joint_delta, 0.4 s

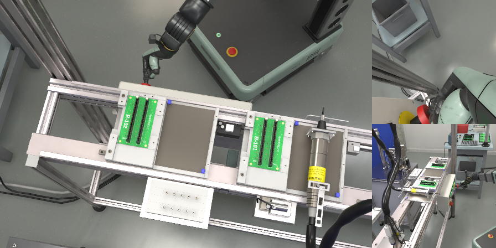R joints -13 67 47 44 -17 -37 135, 637 119 650, 62 52 -58, 7 -78 -62, 0, tips 21 44 80, 17 50 125, 6 43 74, -10 40 67. Torso joints 507. Camera 841 668 1985, -16 -26 -95, -82 57 -1

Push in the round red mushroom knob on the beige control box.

R494502505505498500505500t500500500i500498499m500500500r500500500
